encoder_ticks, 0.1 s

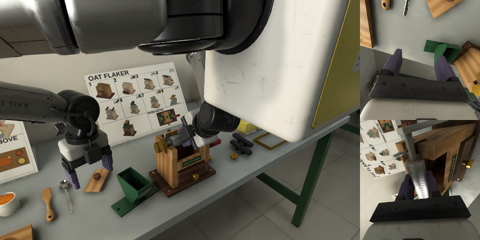R joints 83 -19 -133 125 -141 106 67, 264 52 1010, 73 0 -68, -68 0 -73, 30. L joints 82 73 -124 135 -124 63 -97, 290 325 987, 0 0 -100, 21 -98 0, 75. Torso joints 580. Base. Camera -189 381 1349, 74 -50 -45, -56 -83 -1
2987,1834,536,3473,445,3255,2806,30,2982,2876,633,3578,639,2770,940,75,580,0,0,2048

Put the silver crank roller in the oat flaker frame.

2986,1832,535,3471,445,3257,2805,0,2981,2875,633,3578,639,2769,939,75,580,0,0,2048
